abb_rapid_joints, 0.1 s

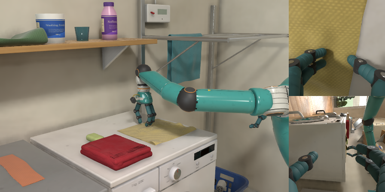R joints 18 32 5 139 101 -67 -51, 318 -69 842, 8 99 -13, 1 13 99, 69, tips 0 -44 145, 12 43 147, -12 43 147. L joints 99 74 -46 65 -97 106 14, 608 427 875, -1 0 -100, 100 0 -1, 38, tips 0 28 146, 12 -27 147, -12 -27 147. Torso joints 334. Camera -362 1394 1317, 69 -69 -23, -71 -71 0
T_ROB_R: MoveAbsJ [18.2,32.4,5.4,139.3,101.4,-67.0,-51.4], vmax, fine, tool0;
T_ROB_R: g_MoveTo 69.1;
T_ROB_R: Set_thumb [0.0,-43.6,145.5];
T_ROB_R: Set_index [11.5,42.6,146.6];
T_ROB_R: Set_middle [-11.5,42.6,146.6];
T_ROB_L: MoveAbsJ [98.7,73.6,-46.4,65.1,-96.8,105.7,13.6], vmax, fine, tool0;
T_ROB_L: g_MoveTo 37.6;
T_ROB_L: Set_thumb [0.0,27.7,145.6];
T_ROB_L: Set_index [11.5,-26.8,147.1];
T_ROB_L: Set_middle [-11.5,-27.1,146.9];
Set_torso [333.5];

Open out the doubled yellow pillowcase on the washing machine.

T_ROB_R: g_MoveTo 69.3;
T_ROB_R: Set_thumb [0.0,-43.8,145.4];
T_ROB_L: MoveAbsJ [98.0,73.5,-46.4,65.3,-96.8,105.0,13.6], vmax, fine, tool0;
T_ROB_L: g_MoveTo 37.2;
T_ROB_L: Set_thumb [0.0,28.0,145.5];
T_ROB_L: Set_index [11.5,-26.3,147.1];
T_ROB_L: Set_middle [-11.5,-26.7,146.8];
